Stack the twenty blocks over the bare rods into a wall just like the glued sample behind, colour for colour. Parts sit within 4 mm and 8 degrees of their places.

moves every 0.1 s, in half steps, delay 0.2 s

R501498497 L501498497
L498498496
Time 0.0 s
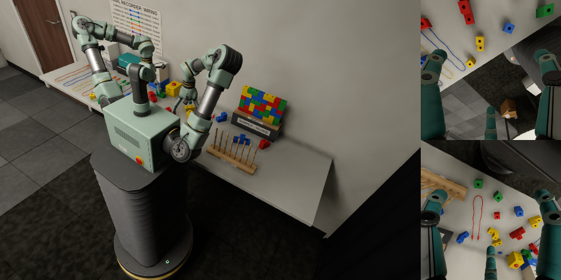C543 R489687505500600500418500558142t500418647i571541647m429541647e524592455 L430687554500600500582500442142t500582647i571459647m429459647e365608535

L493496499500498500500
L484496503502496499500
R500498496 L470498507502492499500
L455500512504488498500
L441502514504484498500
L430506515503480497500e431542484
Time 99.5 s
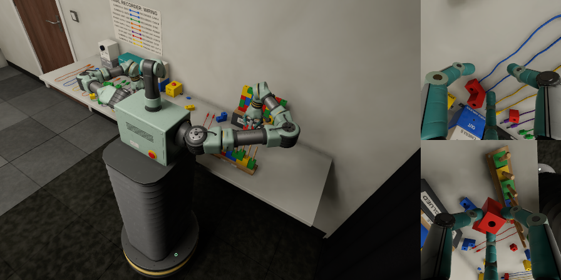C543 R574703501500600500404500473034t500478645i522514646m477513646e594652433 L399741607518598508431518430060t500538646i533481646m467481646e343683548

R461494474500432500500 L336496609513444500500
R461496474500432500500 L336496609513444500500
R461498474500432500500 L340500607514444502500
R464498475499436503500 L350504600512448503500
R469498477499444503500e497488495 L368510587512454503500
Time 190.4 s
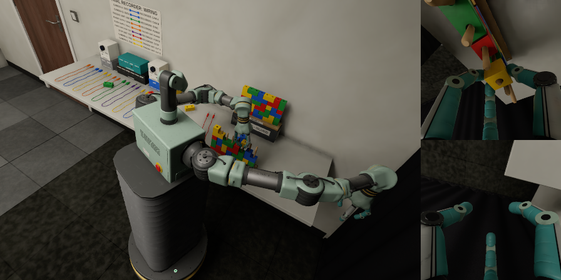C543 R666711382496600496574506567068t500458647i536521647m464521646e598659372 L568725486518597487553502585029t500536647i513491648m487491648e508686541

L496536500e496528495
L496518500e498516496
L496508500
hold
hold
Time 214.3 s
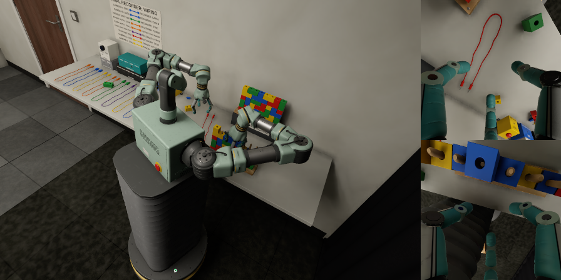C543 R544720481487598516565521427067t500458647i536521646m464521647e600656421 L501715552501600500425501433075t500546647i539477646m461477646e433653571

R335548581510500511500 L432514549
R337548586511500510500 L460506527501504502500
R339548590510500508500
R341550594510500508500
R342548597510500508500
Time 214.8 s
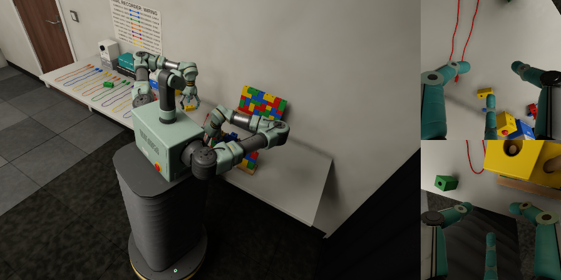C543 R513730498481596522563529428067t500458647i536521646m464521647e587667453 L487719562501600500422500437075t500546647i539477646m461477646e417657569

R355548596510500508500
R371548588510500508500
R402544569
R432540549506500504500
R462530528
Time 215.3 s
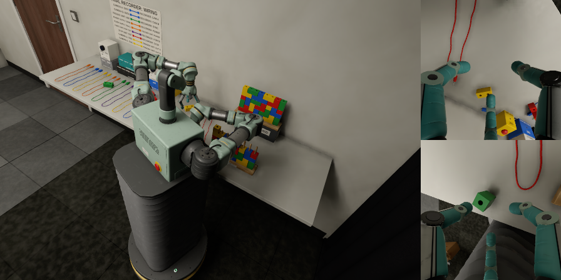C543 R485740517476593527562536430067t500458647i536521646m464521647e565678474 L487719562500600500422500437075t500546647i539477646m461477646e417657569

R482522513
hold
hold
hold
hold
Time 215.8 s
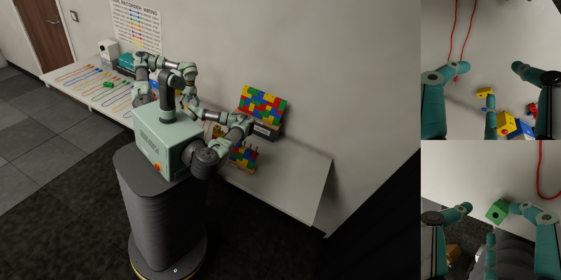C543 R481744520476593528561537430067t500458647i536521646m464521647e560682477 L487719562500600500422500437075t500546647i539477646m461477646e417657569

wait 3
R504498494 L504496494
hold
R504498494
hold
hold
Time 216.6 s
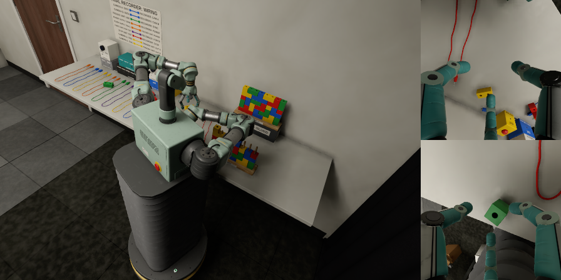C543 R482744520476593528561537430067t500458647i536521646m464521647e561682477 L488719562500600500422500437075t500546647i539477646m461477646e418657569

hold
R500510496501502502500t500507500i495497500m505497500
R499524494t500513500i490494500m510494500
R499540494t500513500i490494500m510494500
R498546496t500513500i490494500m511494500
R498542496t500506500i490494500m510494500
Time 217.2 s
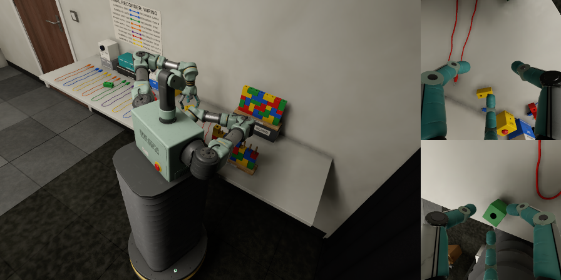C543 R482747519475593528561538430048t500469647i528517647m472517647e561685476 L488719562500600500422500437075t500546647i539477646m461477646e418657569

R499534498t500506500i496497500m505497500
Rt500503499i498499499m503499499
Rt500507497i493498497m507497496
Rt500508496i489496495m511496495
hold
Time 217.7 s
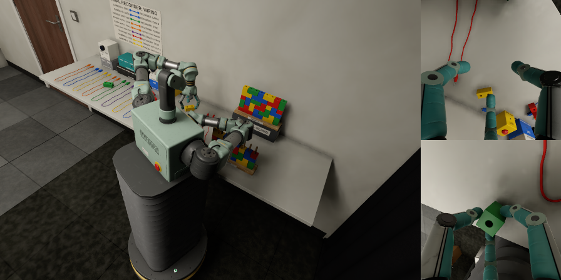C543 R482753519475593529560538430034t500477647i524512646m477512647e560689476 L488719562500600500422500437075t500546647i539477646m461477646e418657569

R500500496t500505498
Rt500505498i489497496m511496496
Rt500506497i488496495m512496495
Rt500508497i486496495m514495495
Ri486495495
Rm514495494
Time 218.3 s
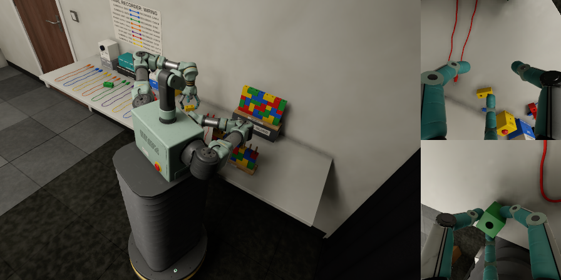C543 R482754519475593529560538430032t500479645i523512646m478512646e560689476 L488719562500600500422500437075t500546647i539477646m461477646e418657569

hold
Ri485496494m515495494
L500496496500498500500t500504500i504498500m496498500
L497494499500490500500
L495490503500474500500m497498500
L487482510500446500500
L481474516500418500500
L473464523500390500500
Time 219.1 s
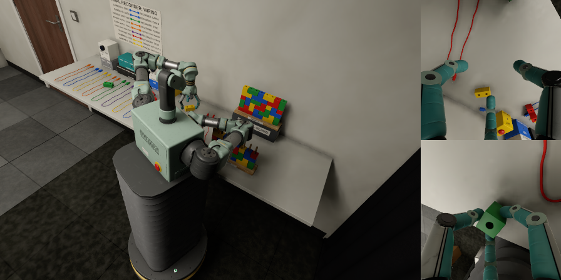C543 R482754519475593529560538430032t500479646i523512646m478512646e560689476 L487718562500600500430500429083t500549647i543475646m457475646e417657569

L469458528500368500500
Rt500507497i485497494m515496494 L466454531500356500500
L464454532500350500500
L465452534500348500500
L465452534500348500500
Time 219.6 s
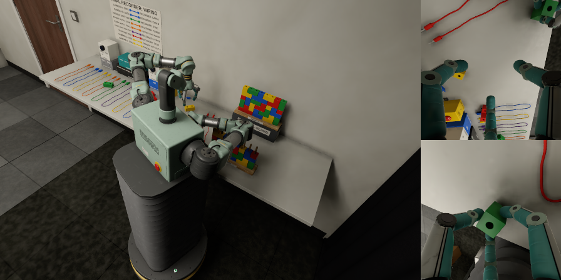C543 R482754519475593529560538430032t500479645i523512645m478512646e560689476 L481710569500600500514500401083t500549647i543475646m457475646e411658568

L465452534500348500500
L464454532500348500500
L464456532500348500500
Rt500506498i485497495m515497495 L464462532500346500500
L464470532500346500500
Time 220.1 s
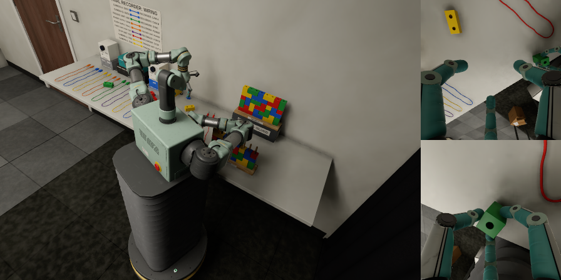C543 R482754519475593529560538430032t500479645i523512645m478512646e560689476 L475703575501600500586499450083t500549647i543475646m457475646e406658566

L464480532498346501500
L462488533498348501500
Rt500505498i484497494m516497494 L465492534498348501500
L465494534501348502500e486504493
L465496534501348502500
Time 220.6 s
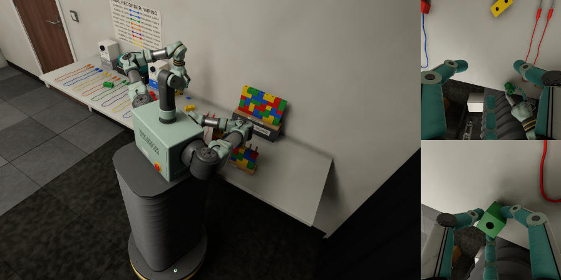C543 R482754519475593529560538430032t500479646i523512646m478512646e560689476 L468699582501600499589500546083t500549647i543475646m457475646e403660565

Ri484498494m515497494 L464496532501346502500
L464496532500346500500
L464496532500346500500
L462498533500348500500
L465498534500348500500
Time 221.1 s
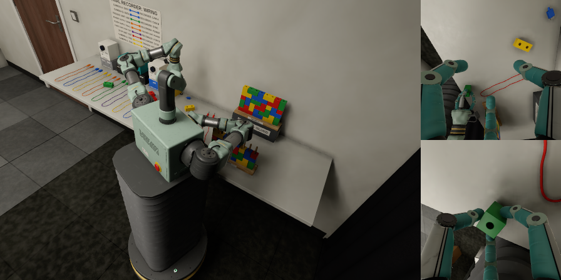C543 R482754519475593529560538430032t500479645i523513646m478512646e561689476 L461699589500600500508500600083t500549647i543475646m457475646e400661563

Rm516497494 L464498532500350500500
Rt500504498 L468496530501358502500
L471496527501372502500
L476496520500400500500
Rt500504499 L484496514500428500500
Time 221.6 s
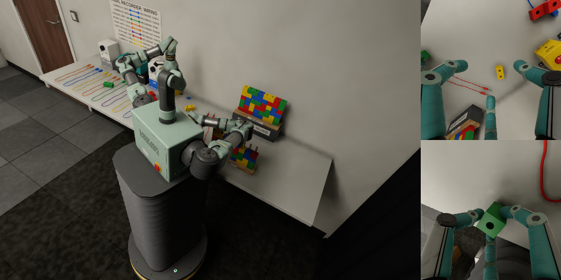C543 R482754519475593529560538430032t500479645i523513646m478512646e561689476 L455699596500600500423500564083t500549647i543475646m457475646e398663562

L490496507500458500500
Rm516498494
hold
hold
hold
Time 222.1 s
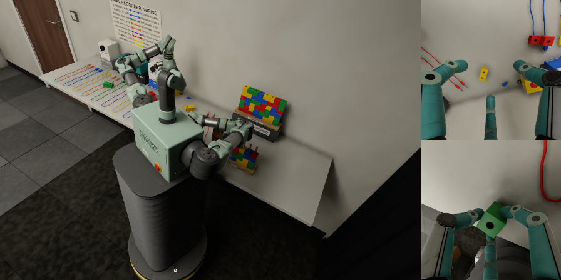C543 R482754519475593529560538430032t500479646i523513646m478513646e561689476 L453699598500600500407500536083t500549647i543475646m457475646e397664562

hold
R501486497 L496498500500498500500
R501470497 L491498504500492500500
R501434497 L481498516500484500500
R499400498t500501500i489499497m511498497 L472496524501476502500
R503366497500502500500 L461496536501468502500
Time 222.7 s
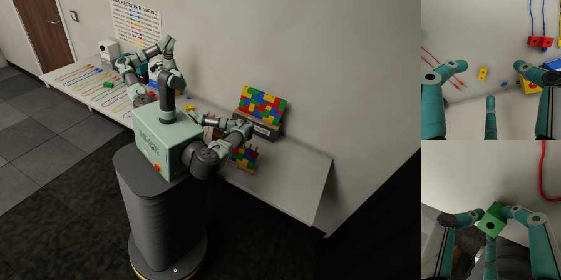C543 R482750519475593529560538430032t500480646i523513646m478513646e561687476 L452699599500600500406500533083t500549647i543475646m457475646e397664562

R507344492500504500500i487498496m512497496 L456498542501462502500
R528330485499510498500i486497495m513497495 L451508547501458502500
R552326474499518498500t500502499i485496495 L449522548502456504500
R588336462499530498500t500503498i484496494m515496494 L449540548502456504500
R616354451497540499500t500504498i483495493m516495493 L449554548502456504500
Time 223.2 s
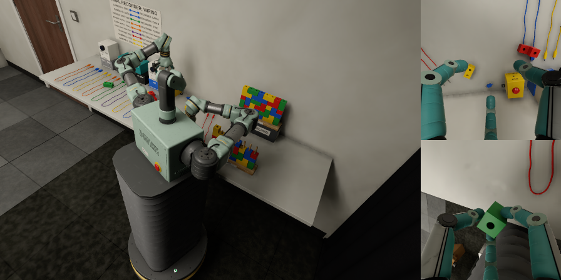C543 R487719518478593530556537426033t500480646i522513646m478513646e564667475 L443701609499600499400499507083t500549647i543475646m457475646e396664562

R639388443497548499500t500505498m517495493 L449566548501456502500
R650422437496552500500t500504499i484496494m516496494 L448574549501456502500
R655454435496554500500 L448578549501456502500
R658478436496556500500 L447580551501456502500
R658490436497556499500m516497494 L448580550501456502500
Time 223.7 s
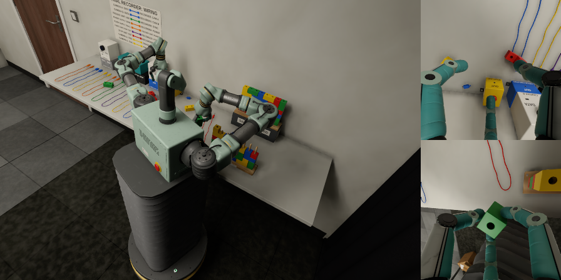C543 R510702508486593534533536413032t500480646i522513646m478513646e581652458 L434713618497600499402497481083t500549647i543475646m457475646e396668562

R658496436497556499500t500502499i486497495m515497495 L448580550501456502500
R658498436496556500500t500500499i489498496m511498496 L448582549502456504500e531516519
R658498436496556500500m512498496 L449582548502458504500
R658498436496556500500t500501500i487497496m513497496 L452580544501460502500
R658500436496556500500i486497495 L457580540501464502500
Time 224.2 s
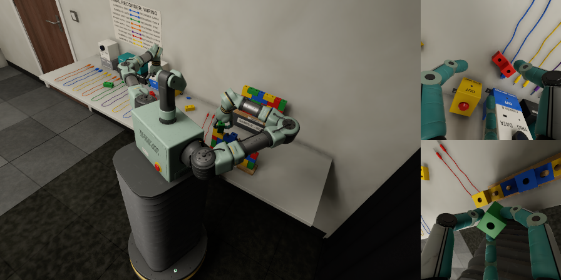C543 R541701497499594534499534406033t500479645i523513646m478513646e596652432 L425729628496600497412496453083t500549647i543475646m457475646e400671564

R658500436496556500500 L466574531501472502500
R656502437496554500500m513497495 L474566521501480502500
R647504441497552499500 L485550511
R631510446497546499500t500502499i486496495m514497495 L493534503
R602510457498536501500t500503498i484496494m515496494 L497518499
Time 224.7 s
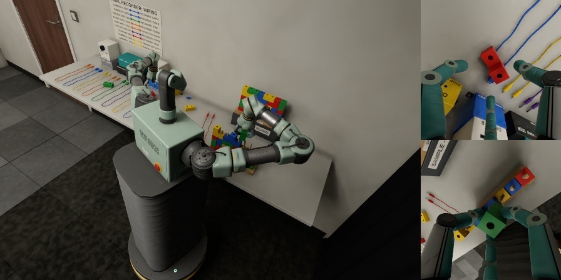C543 R571702485510595530466532411033t500479646i523513646m478513646e602654408 L418744634496600496422494438083t500549647i543475646m457475646e408677567

R573510468498526501500t500502499i486496495m514497495
R542506481t500501500i487497496m513497496
R521502488499508498500m513497495
Ri486497495
hold
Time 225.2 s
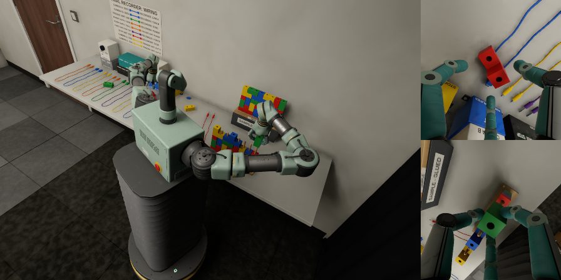C543 R586703479514595527451530418033t500479646i523513646m478513646e602656398 L418746635496600497422495437083t500549647i543475646m457475646e409678567

hold
hold
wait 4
R500502500 L501514493t500492500i493504500m507504500
R501508502498500501500 L501534493502498499500t500488500i490506500m510506500
R501520502 L501556493t500488500i490506500m510506500
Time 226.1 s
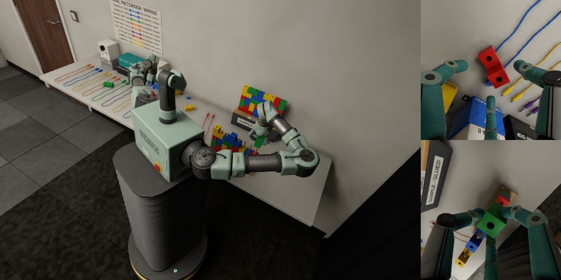C543 R586704479515595527451531419033t500479646i523513646m478513646e602656398 L418747635496600497422495437080t500548647i542476646m458476646e409678567

R500528500 L500566496t500488500i490506500m510506500
R499540498 L500560496t500488500i490506500m510506500
R499548498 L500548496500500500500t500488500i490506500m510506500
R500554496500500500500 L498528496t500497500i494503500m505503500
R500556496 L500514496t500496498i497503499m503503499
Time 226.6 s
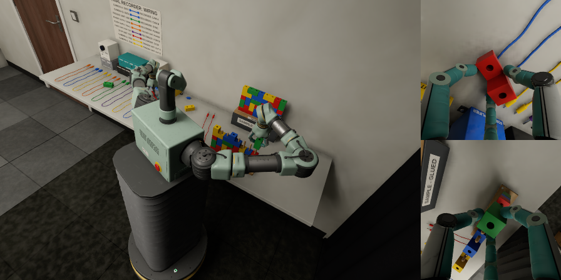C543 R586710480515596526451530418033t500479646i523513646m478513646e603659399 L418758634496600497423495437046t500530648i527484647m474484647e411683567

R501548497 Lt500492496i494506496m506506496
R499536498 Lt500488495i490508495m510508495
hold
Lt500486496i492508497m508508497
Lt500487496i495508497m505508497
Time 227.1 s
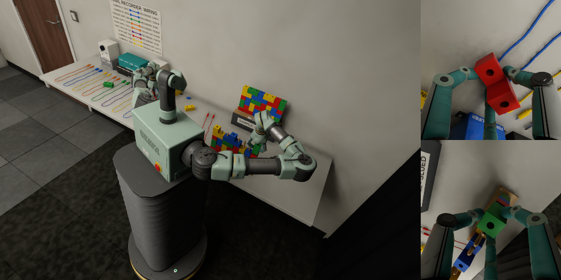C543 R586718480515596525450529418033t500479646i523513646m478513646e603664399 L418760634496600497423495437038t500530646i520485645m480485645e413685568

Li496509498m504509498
hold
hold
Rt500501500i493498498m507499498 L500490496i497510497m503510497
Rt500501500i499500500m501500500 L500482496
R499494498t500498500i501501500m499501500 L501466493
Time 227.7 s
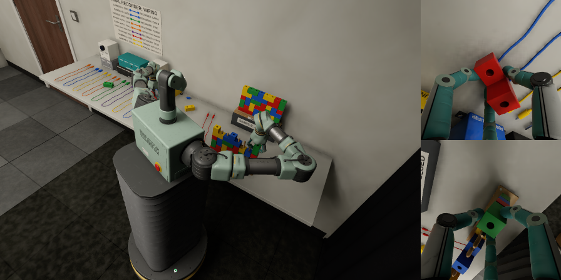C543 R586719480515596525450529418033t500479646i523513646m477513646e603664399 L418760634496600497423495437037t500530647i519485645m481485645e413685568

R500492496t500497500i502502500m498501500 L508448488500504500500i494507497m507507497
R500482496t500495500i503502500m497502500 L526432470500514500500
R500472496t500490500i507504500m493504500 L547420450500524500500
R500454496t500487500i509505500m490506500 L575416424500538500500
R500442496t500489500i506503500m494504500 L596414403500550500500
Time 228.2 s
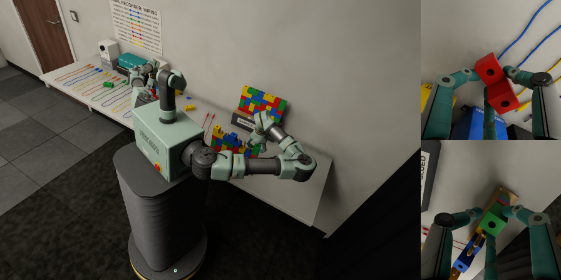C543 R586717480515596525450530418043t500473646i527516646m473515647e603663399 L421751632496600497419495441035t500530647i518485644m483485644e406679566

R504444494498498501500 L616416385500560500500
R510458493498494501500 L628414372500566500500
R521476488496488502500 L637412366500570500500
R534488482495480503500 L641410362500572500500
R547494474493472503500 L643410361500574500500
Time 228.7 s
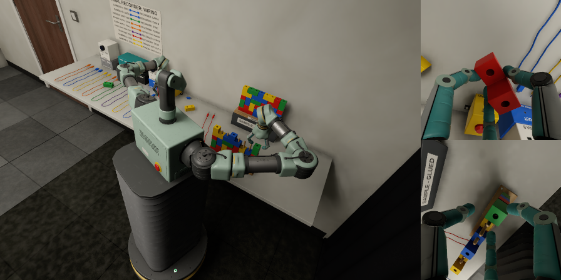C543 R587708479514596525452529417060t500462647i533519647m467519647e603658398 L442736611495600499403495474035t500530647i518485644m483485644e395673561

R558496469491466504500 L642410359498574501500i496508497m503508497
R564496466491464504500e497498475 L642410359498574501500e577480537
R568498466489462505500e497494475 L642410359497574499500
R568498466488460503500 L643414361497574499500
R567498464488460503500 L641420362498574501500
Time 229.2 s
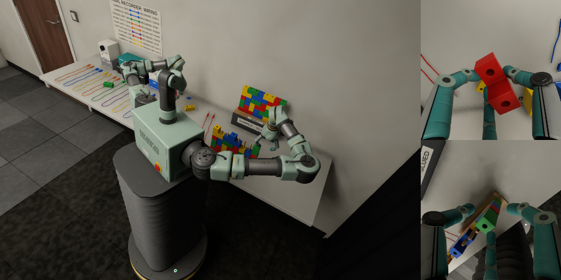C543 R597708474507598521470522407060t500462647i533519647m467519647e602658392 L469719586495600502403495522034t500530647i517485644m483485644e404670566

R567498464489460501500 L641434362498574501500
R567500464489460501500 L641450362500574500500
R565506465488460499500 L640468360500574500500
R565512465487460500500 L638480361500572500500
R565518468488460499500 L638490361500572500500
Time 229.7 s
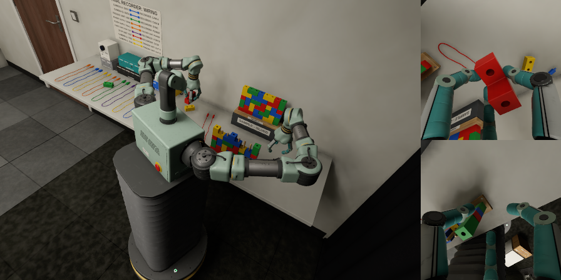C543 R610709468500599514495514401060t500462647i533519647m467519647e602656389 L496708560496600504424494565034t500530647i517485644m483485644e431665573

R565526468488460499500 L638496361498572501500
R565532468488460497500 L639498363498574501500
R565534468488460497500 L639498363500572500500
R560532468489462496500 L638496364499574498500
R555528470489466496500 L637496362499572498500
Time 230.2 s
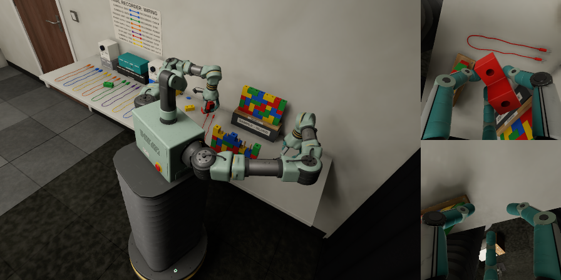C543 R623714462498600506521506403060t500462647i533519647m467519647e602655391 L523707534497600506463494593034t500530647i517485644m483485644e467662569

R542520476491474495500 L637496362499572498500
R530514484494480496500 L638498364499572498500
R515508491 L638498364499574498500
R506502495 L637498366499574498500
L626498373499568498500
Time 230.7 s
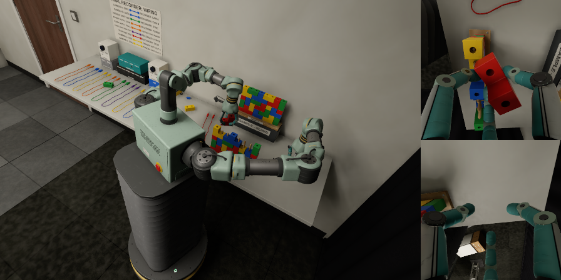C543 R632719457499600501538501408060t500462647i533519647m467519647e602656392 L550707508500600506510494599034t500530647i517485644m483485644e498658551

L616498385499562498500
L590498410501550497500
L567496436501536497500
L538496463501522497500
hold
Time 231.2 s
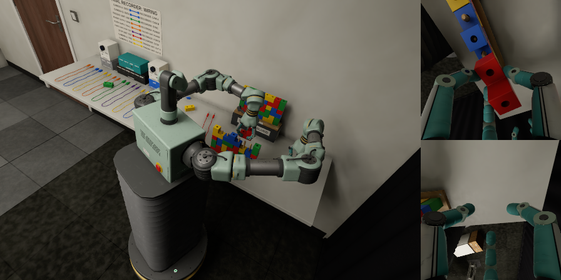C543 R632719457500600501539501408060t500462647i533519647m467519647e602656392 L571707487502600506548494588034t500530647i517485644m483485644e517654529

hold
hold
hold
hold
hold
hold
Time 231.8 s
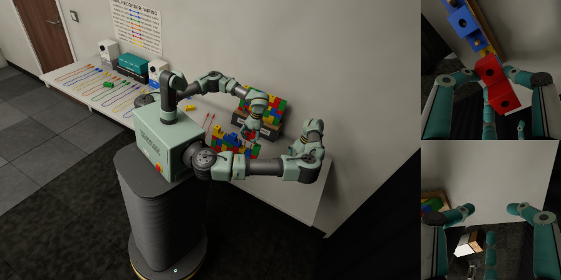C543 R632719457500600500539501408060t500462647i533519647m467519647e602656392 L574707484503600506552494585034t500530647i517485644m483485644e518653527

R494498501 L495498503
R493496503 L494500505
hold
R495496503 L495498503
hold
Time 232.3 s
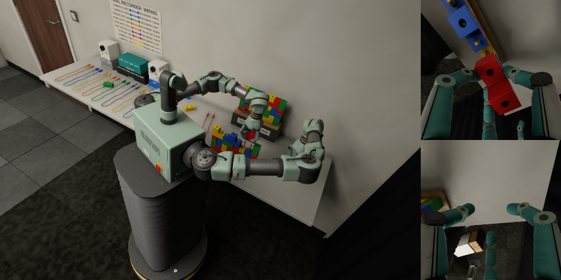C543 R632719457500600500539501408060t500462647i533519647m467519647e602656393 L574707485503600506552494585034t500530647i517485644m483485644e518654527

hold
L492504497499502498500
L488512497
L488522497498502496500
L490528498
L493530499
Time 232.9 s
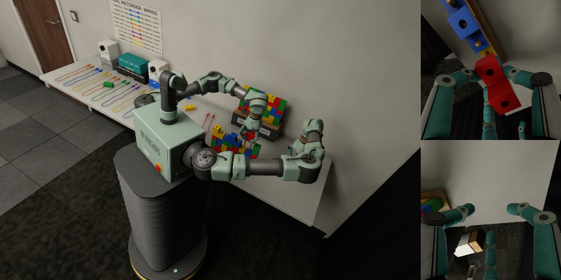C543 R632719457500600501539501408060t500462647i533519647m467519647e602656393 L573709485504600505552494585034t500530647i517485644m483485644e518655528

L496532500
L497538499e506540499
L497546499e506546499
L496554500e506550499
L496556500e503544501
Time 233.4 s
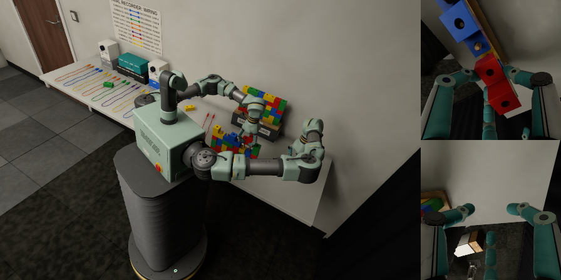C543 R632719457500600500539501408060t500462647i533519647m467519647e602656393 L573716484504600505552494585034t500530647i517485644m483485644e518661529

L496546500
L497534499
L497518499
hold
hold
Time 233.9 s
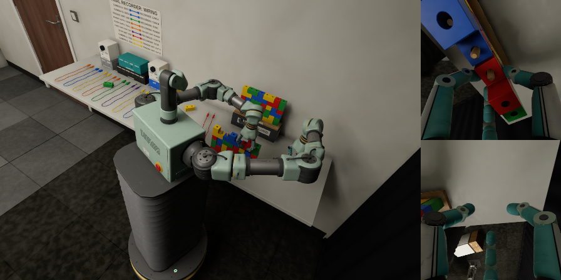C543 R632719457500600500539501408060t500462647i533519647m467519647e602656393 L572725484504600505552494585034t500530647i517485644m483485644e518667530

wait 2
R493502514500502500500t500492500i507505500m493504500 Lt500489496i497505498m503505498
R490508531502504499500t500490500i508505500m491505500 L496494500t500498498i506501501m494500501
R485526567504508500500t500492500 L496484500t500508499i515495502m485495502
R480544600508514503500i504502500m496502500 L496468500t500511500i518493503m482493503
R475568637511518504500 L496440502t500511501i517494502m483494502
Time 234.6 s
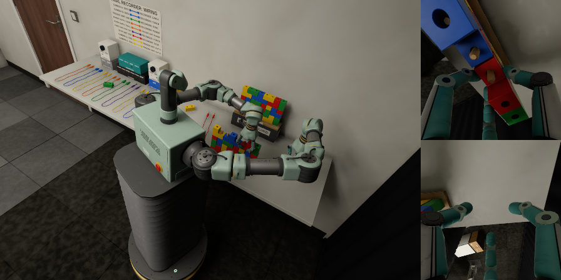C543 R631720460500600501538501407074t500454647i539522647m461523647e603657396 L572725484504600505552494585038t500531646i519485644m481484644e518667530

R470582659512522503500 L496416502t500506501i508497501m492497501
R470588664512522503500 L496412502t500502500
R469584651512520503500 L497422499
R475566617510516502500 L495448498
R481548584507512501500 L497470497
